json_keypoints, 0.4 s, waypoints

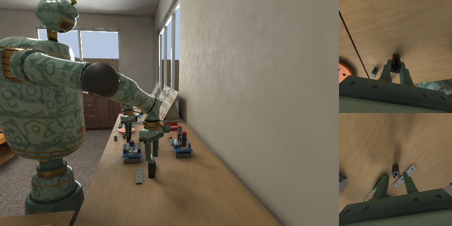R 470 -159 875, 0 0 -100, -58 -81 0, 40. L 335 288 837, 0 0 -100, -35 -94 0, 22. Base. Camera 455 -958 1216, 11 97 -20, 99 -11 1
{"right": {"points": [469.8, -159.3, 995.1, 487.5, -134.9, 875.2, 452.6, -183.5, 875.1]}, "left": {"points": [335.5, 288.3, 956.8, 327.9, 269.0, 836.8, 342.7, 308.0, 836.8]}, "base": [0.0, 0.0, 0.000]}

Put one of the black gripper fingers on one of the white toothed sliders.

{"right": {"points": [470.0, -159.5, 995.0, 487.7, -135.1, 875.0, 452.8, -183.7, 874.9]}, "left": {"points": [337.6, 279.3, 999.2, 330.1, 266.3, 879.2, 344.9, 292.3, 879.2]}, "base": [0.1, 0.0, 0.000]}
